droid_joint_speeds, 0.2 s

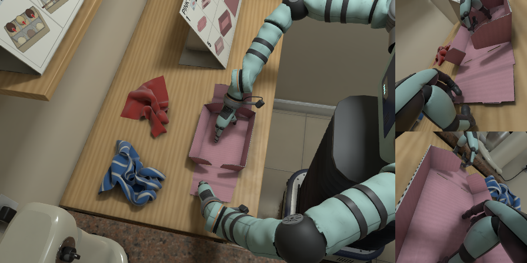R joints 79 34 -90 84 81 -36 25, 514 13 11, 1 1 -100, 52 85 1, 58, tips 13 -9 102, 13 85 104, 5 37 62. L joints 93 62 -131 88 40 19 45, 527 256 9, 10 -12 -99, -62 77 -15, 11, tips 14 -23 90, 14 -56 91, 5 -37 62. Torso joints 285. Base. Camera 384 588 1038, 19 -47 -86, -97 -22 -9

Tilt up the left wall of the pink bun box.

[0.00, 0.00, 0.00, 0.00, 0.00, 0.00, 0.00, 0.47, -0.002, -0.002, -0.005, 0.000, 0.000, 0.000, 0.000, 0.000, 0.000, -0.15, 0.01, 0.16, 0.04, 0.07, -0.13, -0.10, 0.86, 0.000, 0.000, 0.000, 0.000, 0.000, 0.000, 0.000, 0.000, 0.000, 0.000, 0.000, 0.000, 0.00]
